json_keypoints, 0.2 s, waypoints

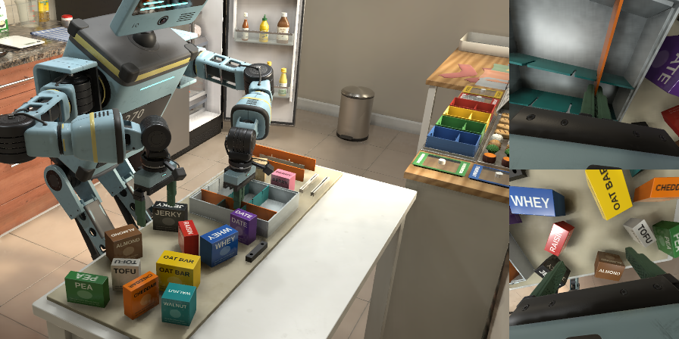R 439 -371 166, 0 0 -100, 0 -100 0, 110. L 497 -55 54, -1 0 -100, 0 -100 0, 2. Base. Camera 1202 -1352 876, -41 81 -43, 88 47 5
{"right": {"points": [440.0, -370.3, 285.7, 439.4, -305.5, 165.5, 439.5, -435.5, 165.8]}, "left": {"points": [498.6, -55.2, 174.1, 497.5, -66.6, 54.2, 497.5, -44.2, 54.1]}, "base": [0.0, 0.0, 0.000]}

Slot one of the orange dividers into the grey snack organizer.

{"right": {"points": [439.3, -370.5, 285.8, 439.3, -305.5, 165.8, 439.3, -435.5, 165.8]}, "left": {"points": [497.5, -56.0, 167.7, 497.6, -65.4, 47.7, 497.5, -45.4, 47.8]}, "base": [-0.7, 0.1, 0.000]}
